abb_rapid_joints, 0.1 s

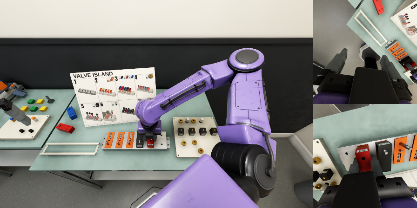R joints 123 53 51 137 -62 -81 -46, 344 -168 69, 0 0 -100, 57 82 0, 32. L joints 162 4 7 90 19 -86 32, 514 225 296, 0 0 -100, 0 -100 0, 94. Torso joints 714. Base. Head -34 49. Camera 115 -44 608, 55 -37 -75, -56 -83 0
T_ROB_R: MoveAbsJ [122.7,53.2,51.2,137.1,-61.8,-81.1,-45.8], vmax, fine, tool0;
T_ROB_R: g_MoveTo 31.9;
T_ROB_L: MoveAbsJ [162.0,3.8,6.8,89.8,19.2,-86.4,32.2], vmax, fine, tool0;
T_ROB_L: g_MoveTo 94.0;
Set_torso [714.0];
Set_base [0.0,0.0,0.0];
Set_head [-34.4,48.6];

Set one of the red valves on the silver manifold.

T_ROB_R: MoveAbsJ [122.0,53.3,50.6,137.0,-63.3,-80.4,-45.9], vmax, fine, tool0;
T_ROB_R: g_MoveTo 23.9;
Set_base [0.0,0.1,0.0];
Set_head [-34.2,48.5];
